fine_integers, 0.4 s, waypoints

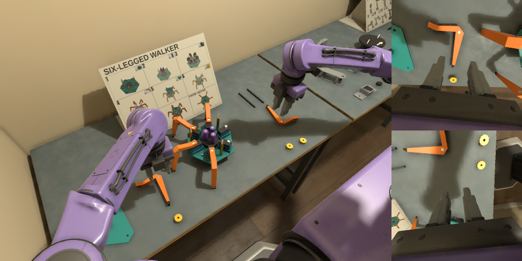R 439 -199 151, 0 0 -100, -100 1 0, 26. L 476 256 116, 0 0 -100, -16 -99 0, 44. Base. Camera 100 361 745, 54 -34 -77, -55 -83 -2
43881,-19906,15143,-22052,22352,-37,2629,47602,25553,11621,-31273,2547,-12,4353,0,0,0

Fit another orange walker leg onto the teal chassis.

43943,-19931,15082,-22057,22359,-23,2629,47542,25674,1347,-31275,2546,5,4353,4,0,2
